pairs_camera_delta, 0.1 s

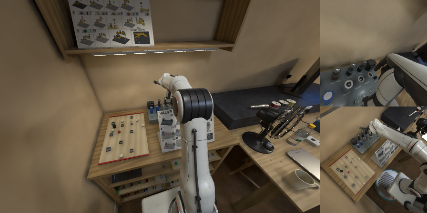R 107 -50 956, -1 75 66, 63 -51 59, 72, tips 22 3 176, 21 131 178, 9 62 105, -14 57 93, -30 56 84. Base. Camera 1545, 0 -79 -61

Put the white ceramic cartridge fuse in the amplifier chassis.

position x=-34 y=+15 z=-22 rotation rx=-1.0 ry=+2.5 rz=+1.3 grip=-17 thumb thumb_x=+0 thumb_y=+14 thumb_z=+0 index index_x=+0 index_y=-12 index_z=+0 middle middle_x=+0 middle_y=+0 middle_z=+0 ring ring_x=+0 ring_y=+0 ring_z=+0 little little_x=+0 little_y=+0 little_z=+0 | base forward=+0 left=+0 turn_left=+0.0
